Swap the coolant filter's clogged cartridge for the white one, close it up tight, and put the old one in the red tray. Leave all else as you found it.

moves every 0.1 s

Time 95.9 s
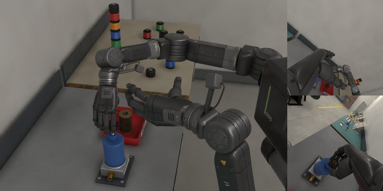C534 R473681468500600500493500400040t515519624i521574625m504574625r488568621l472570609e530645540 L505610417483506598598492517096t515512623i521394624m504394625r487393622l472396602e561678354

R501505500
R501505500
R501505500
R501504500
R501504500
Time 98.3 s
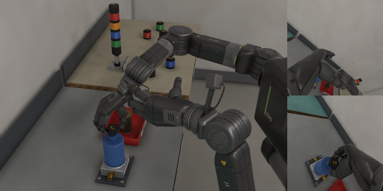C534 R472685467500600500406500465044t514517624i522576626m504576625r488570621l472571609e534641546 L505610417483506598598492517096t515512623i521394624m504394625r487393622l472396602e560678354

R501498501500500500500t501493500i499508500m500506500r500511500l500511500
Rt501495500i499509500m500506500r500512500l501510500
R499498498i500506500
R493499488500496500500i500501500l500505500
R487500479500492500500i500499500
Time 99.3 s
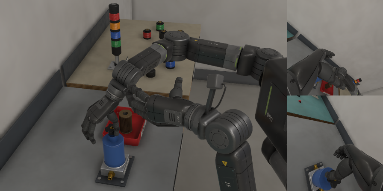C534 R464685458501600500413501450062t524506625i521583626m504583625r488583621l472586610e529643536 L506610417483506598598492517096t515512623i521394624m504394625r487393622l472396602e561678354

R486500513500490501500
R492501520500490501500t489507499
R500501523500490501500t487498500
R510501520500490500500t488492500
R517501516500490500500t491486501
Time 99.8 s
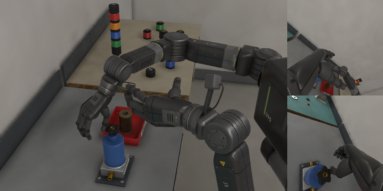C534 R461684464500600500423500437041t511526623i521583626m504583625r488583621l472586610e530644540 L505610417483506598598492517096t515512623i521394624m504394625r487393622l472396602e560678354

R522501507500490500500t497483501
R523500499500491500500t501483501
R521500491500491499500t504488500e503499505
R518500485500491499500t507493500
R512499481500491500500t510498501
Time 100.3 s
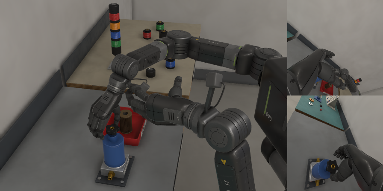C534 R470685464500600501434500425064t505504623i521583626m504583625r488583621l472586610e533645544 L506609418483506598598492517096t515512623i521394624m504394625r487393622l472396602e560678354

R505499479500490500500t512502501
R497499480499490500500t510506501
R491499483499491500500t506510500
R486500490500491500500t500512500
R484500497500491500500t496513500
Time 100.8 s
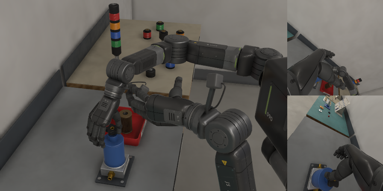C534 R469685455501600500447501415064t526504624i521583626m504583625r488583621l472586610e529646536 L506610417483506598598492517096t515512623i521394624m504394625r487393622l472396602e561678354

R484500506500491501500t494511500
R486500514500490501500t489508501
R492501521500490501500t487501501
R500501523500490501500t487493501
R509502523500491500500t486486501
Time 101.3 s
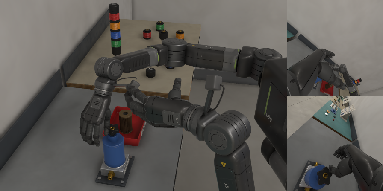C534 R464685459500600500461500408038t518530622i521583626m504583625r488583621l472586610e528648534 L505610416483506598598492517096t515512623i521394624m504394625r487393622l472396602e561678354

R517502519500490500500t490479502
R523502512500491499500t497475502
R526501503500491499500t506477501
R523499494500491500500t510487501e501500503
R518499487500490500500t510495501e498499496
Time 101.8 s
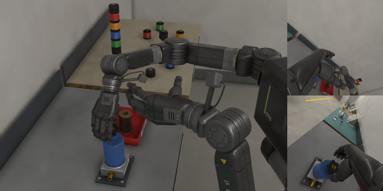C534 R473685463500600500476500403066t508502623i521583626m504583625r488583621l472586610e531650540 L506609418483506598598492517096t515512623i521394624m504394625r487393622l472396602e560678354

R510499483500491500500t508501501
R504500481500491500500t507506501
R498499482500491500500t505510500
R493500485500491500500t499513500
R493500491t495514500
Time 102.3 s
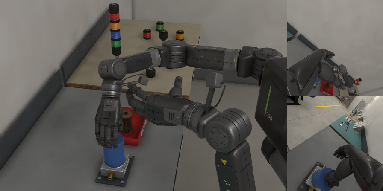C534 R475685455500600500491500400066t527502624i521583626m504583625r488583621l472586610e528650533 L506609417483506598598492517096t515512623i521394624m504394625r487393622l472396602e561678354

R495500496t493512500
Rt490509500
Rt489504500
Rt487501500
Rt486498500
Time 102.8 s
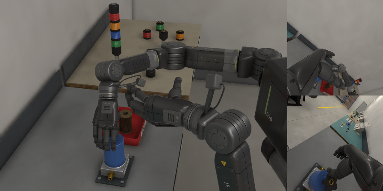C534 R474685453500600500493500400049t520518624i521583626m504583625r488583621l472586610e527650531 L505610417483506598598492517096t515512623i521394624m504394625r487393622l472396602e561678354

Rt487495500
Rt489493500
Rt491490500
Rt493488500
Rt494486500
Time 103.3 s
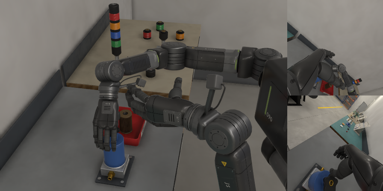C534 R474685453500600500493500400048t512520624i521583626m504583625r488583621l472586610e527650531 L506610417483506598598492517096t515512623i521394624m504394625r487393622l472396602e561678354

R494500506t495485500
R487500507t496484500
R483500510500501500500t496482500
R483501515t496480500
R487502521t497479499
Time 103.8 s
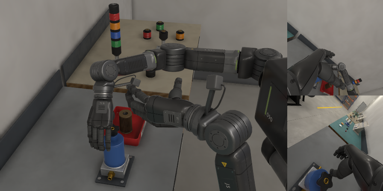C534 R469685454500600500493500400050t509518624i521583626m504583625r488583621l472586610e526649527 L505610416483506598598492517096t515512623i521394624m504394625r487393622l472396602e561678354

R494502525t501478499
R503501524500502500500t506482499
R510500520t509490499
R514499512t508501500
R516499505t504511501e506499516
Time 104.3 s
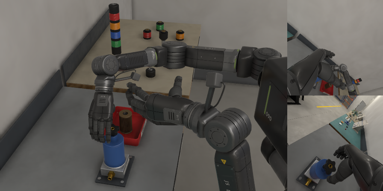C534 R470686464500600500492500400071t513497623i521583626m504583625r488583621l472586610e529650535 L506609418483506598598492517096t515512623i521394624m504394625r487393622l472396602e560678354

R516499498t502513502
R515499493500501500500t500510501
R513499487t502510501
R508499482500501500500t502512500
R501499480t501514500
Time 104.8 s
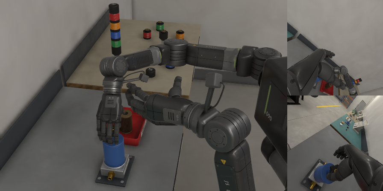C534 R476686461500600500490500400066t517502624i521583626m504583625r488583621l472586610e530650538 L506610418483506598598492517096t515512623i521394624m504394625r487393622l472396602e561678354

R494499480500501500500t499515500
R486499485t494515500
R481500492t491512499
R480500501t489505499
R482501509500500500500t489498500
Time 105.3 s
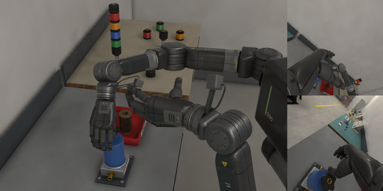C534 R471685454501600500489500401044t519523623i521583626m504583625r488583621l472586610e527650529 L505610416483506598598492518096t515512623i521394624m504394625r487393622l472396602e561678354

R487500515t491493500
R493500520500501501500t493489501
R500500521t497485501
R507501521500501500500t501482502
R513501516t504483501e507499520
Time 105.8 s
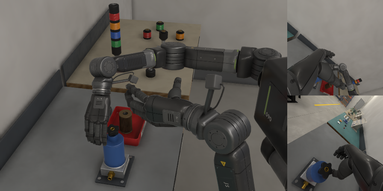C534 R467686461499600500488500401051t503517623i521583626m504583625r488583621l472586610e528650532 L505610417483506598598492517096t515512623i521394624m504394625r487393622l472396602e561678354

R519500510t507487501e507501519
R520499501500501500500t510493501e505501514
R518499494t512498501e503501508
R513499488500501500500t510502501
R508499484t507505500
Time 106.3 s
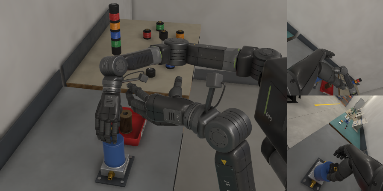C534 R475686462500600500487500401066t516501624i521583626m504583625r488583621l472586610e530650539 L506609417483506598598492517096t515512623i521394624m504394625r487393622l472396602e560678354

R502499482500501500500t503507500
R496499482t501510500
R489499486500501500500t497512500
R484499491t495512500
R481499498t493509500
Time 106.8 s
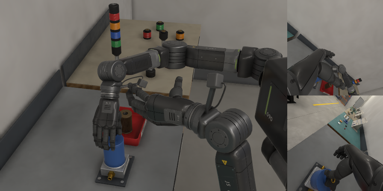C534 R473686454501600500485500401056t528512624i521583626m504583625r488583621l472586610e527650532 L506609417483506598598492517096t515512623i521394624m504394625r487393622l472396602e560678354

R480500507500500501500t491504500
R481501506t488498501
R483501496t487493501
R484502499500500500500t485489501
R485499514t491492500
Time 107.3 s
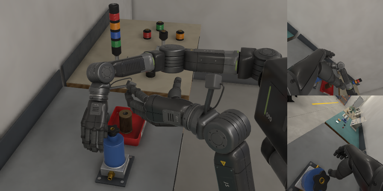C534 R464686453501600500485501401053t514514624i521583626m504583625r488583621l472586610e525649524 L505610417483506598598492517096t515512623i521394624m504394625r487393622l472396602e560678354

R492498532t499496500
R505498538t503498500e508500530
R520499532t504505500i500496500m500495500r500495500l500497500
R533498520
R532499509t501505500i500495500m500495500r500495500l500497499
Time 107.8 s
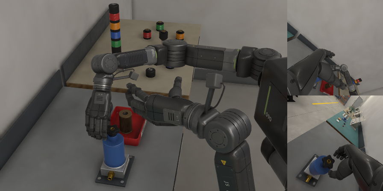C534 R468686467500600500485500401050t514514624i521580626m504579625r488579621l472583610e530650538 L506610417483506598598492517096t515512623i521394624m504394625r487393622l472396602e560678354

R518499502t501504500i500495500m500495500r500495500l500497499
R506499500t500504500i500494500m500495500l500496500
Rt500504500i500494500m500499500r500495500l500494500
Rt500504500i500499499r500496500l500494500
Rt500505499i500496499m501497499r500494500l500492500
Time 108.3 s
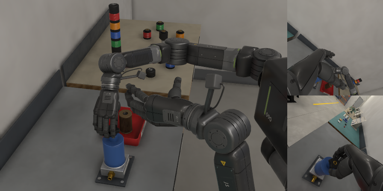C534 R473686468500600500485500401042t515518624i521574626m504576626r488572621l472576609e531650541 L505610417483506598598492517096t515512623i521394624m504394625r487393622l472396602e560678354

Rt501517497i500490498m501494499
Rt502527493i500483497m501490498
Rt503529492i499482496m500490497
R501498499500502500500t502530491i499481495m500488497r500498500l500498500
R501499499500515500500i499481495
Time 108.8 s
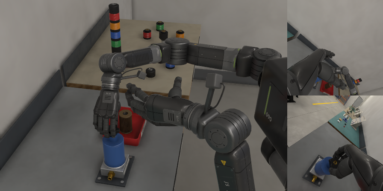C534 R473686468501600500482500402038t515521624i521573625m504574625r488567621l472569609e531651542 L505610417483506598598492517096t515512623i521394624m504394625r487393622l472396602e560678354

R500499499500529501500
R500499500500537501500t504530491e510489519
R500499500500540501500
R499499500500540500500
R499499501500540500500t508530491
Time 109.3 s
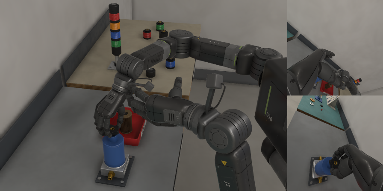C534 R473686467500600500427500431037t510521624i522572625m504575626r488567621l472569609e535646548 L506610417483506598598492517096t515512623i521394624m504394625r487393622l472396602e560678354

R498499501500541500500
R498499502500539500500t512530491i498483496m500487496r500496499
R498498503500531501500
R499498504501522501500t517531490i497485496m499487496
R501499501500493500500
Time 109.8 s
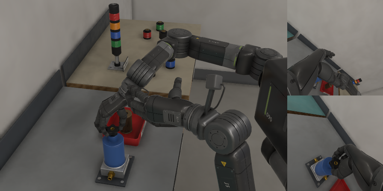C534 R473686466500600500404500472036t506521624i523570625m505575626r487567622l472569609e533644545 L505610417483506598598492517096t515512623i521394624m504394625r487393622l472396602e560678354

Rt519532490
hold
R501499501
hold
Rt509518496i499491498m500493498r500498500
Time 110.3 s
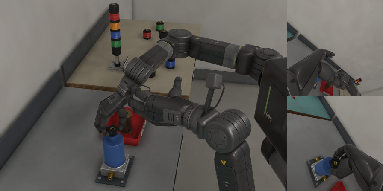C534 R473686467500600499409500459037t511521624i522571625m504575626r487566621l472569609e534644546 L505610417483506598598492517096t515512623i521394624m504394625r487393622l472396602e560678354

Rt501502500i500499500m500499500r500499500
Rt500499500i500501500m500501500r500501500l500501500
Rt500499500i500502500m500501500r500502500l500502500
Rt501499500i499502500m500502500r500503500l500503500
Rt501498500i500502500m500502500r500503500l500504500
R501499500500500500500t502491500i499508500m500507500r500511500l500512500
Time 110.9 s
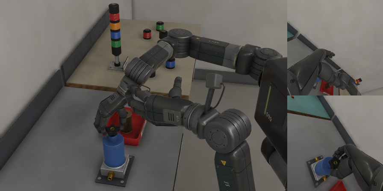C534 R473686467500600499408500460042t511519624i522574626m504578626r487568621l472571609e534644546 L505610417483506598598492517096t515512623i521394624m504394625r487393622l472396602e560678354

Rt502491500i499511500m500508500r501512500l500514500
Rt503494500i499507499m500505499r500512500
Rm500500499
Ri500499500r500503500
hold
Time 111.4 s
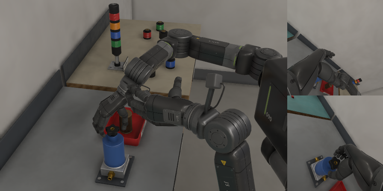C534 R473686467500600499408500460058t515510624i521583625m504583625r487583622l472585609e534644546 L505610417483506598598492517096t515512623i521394624m504394625r487393622l472396602e560678354

R501495500t500496500i500504500m500504500r500505500l500504500
R501488500t500491500i500510500m500510500r500510500l501506499
R502478500500500501500t500486500i500515500m500515500r500515500l500512496
R504467500499500503500t501486500i500516499m500517500r500517500l500512494
R508459501498500505500t501486499i500512499m500513500r500510500l500510495e505481506
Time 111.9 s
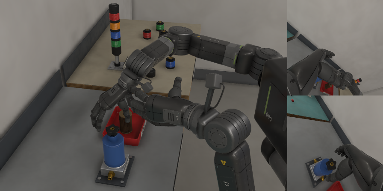C534 R473677467498600498408497460092t515494624i521601625m504601625r487602622l472598606e534642546 L505610417483506598598492517096t515512623i521394624m504394625r487393622l472396602e560678354

R514454504497500509500m500508500r500507500l500507496e510482514
R522458507497500512500i500503500r500504500l499506497
R530468509496500515500
R534477510496500514500
R533486509496500512500
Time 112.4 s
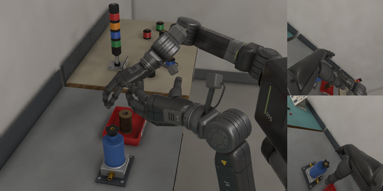C534 R485660470476597492411475461096t515488623i521604625m504606625r487607622l472604602e541636556 L506610417483506598598492517096t515512623i521394624m504394625r487393622l472396602e561678354

R528492508497500509500
R521496505498500507500
R513498503
R507499501
R503499500500499500500
